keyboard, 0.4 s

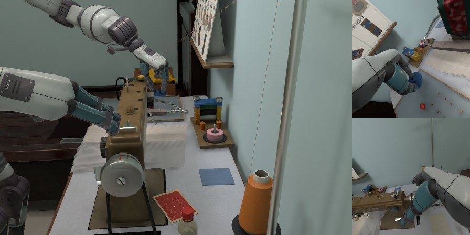R -185 241 537, 14 71 69, 98 0 -20, 119, tips 21 -14 152, 30 130 154, 6 130 155. L -74 425 1215, 14 98 13, -91 8 40, 14, tips 21 -31 154, 24 -75 155, 9 -56 79. Base. Camera 547, -1 41 91, 100 2 0

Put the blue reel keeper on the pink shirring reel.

L> d42 r37 s90 x14
